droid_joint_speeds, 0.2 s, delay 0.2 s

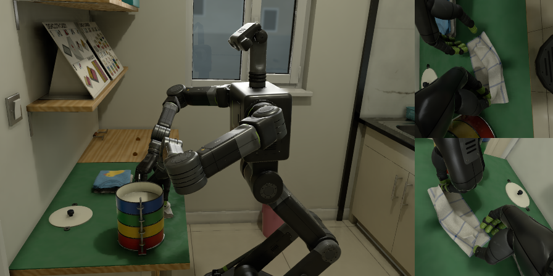R joints 85 42 -109 114 55 -40 45, 405 -64 51, -13 5 -99, 71 70 -6, 38, tips 15 20 124, 21 73 125, 4 72 125, -12 74 122, -27 76 109. L joints 75 32 -95 118 54 -79 30, 361 81 53, -8 43 -90, -54 74 40, 0, tips 14 -39 125, 21 -51 126, 3 -47 125, -13 -47 121, -28 -49 110. Torso joints 280. Base. Camera 371 1274 700, -13 -94 -31, -99 13 3

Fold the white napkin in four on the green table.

[-0.20, 0.00, 0.05, 0.06, -0.44, -0.12, 0.25, 0.59, 0.000, 0.000, 0.000, 0.000, 0.000, 0.000, 0.000, 0.000, 0.000, 0.000, 0.000, 0.000, 0.000, 0.000, 0.000, 0.00, 0.00, 0.00, 0.00, 0.00, 0.00, 0.00, 1.00, 0.000, 0.000, 0.000, 0.000, 0.000, 0.000, 0.000, 0.000, 0.000, 0.000, 0.000, 0.000, 0.000, 0.000, 0.000, 0.000, 0.000, 0.000, 0.00]
